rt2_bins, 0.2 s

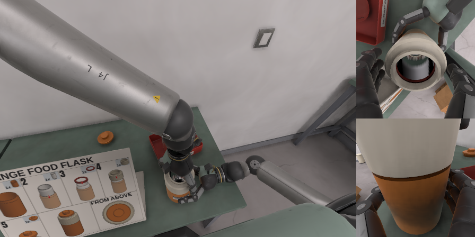R 329 -76 63, 6 99 -8, 100 -6 0, 94, tips 0 -59 145, 23 52 146, 0 53 146, -23 53 146. L 326 -73 160, 0 0 -100, -90 -45 0, 119, tips 0 70 145, 23 -67 147, 0 -67 147, -23 -67 147. Base. Camera 131 -22 657, 66 -17 -73, -25 -97 0

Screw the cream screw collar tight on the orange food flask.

0 128 129 129 128 128 117 94 128 128 128 128 128 128 128 128 128 128 128 128 127 128 128 128 128 217 14 128 127 128 128 128 128 128 128 128 128 128 128 128 128 128
